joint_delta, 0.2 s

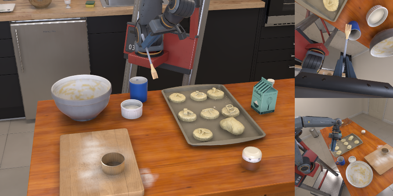R joints -47 8 107 -21 103 -23, 367 183 244, -14 -67 -73, 96 -27 7, 10. Torso joints 555. Camera 1646 1044 798, -74 -49 -46, -56 83 0

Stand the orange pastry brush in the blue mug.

R510529486437542437490
